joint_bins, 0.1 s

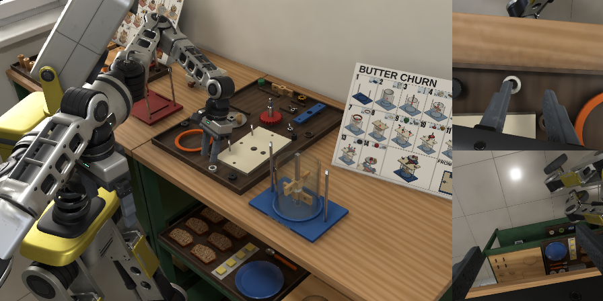R joints 117 57 -70 130 -49 110 -162, 250 -198 332, 0 0 -100, -91 41 0, 110. L joints 77 106 -102 134 93 -72 79, 196 348 51, -16 -24 -96, -83 56 0, 36. Torso joints 439. Base. Camera 756 -806 970, -33 75 -58, 93 35 -7

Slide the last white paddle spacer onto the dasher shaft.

128 128 128 128 128 128 128 255 129 126 130 127 130 125 130 84 128 128 128 128
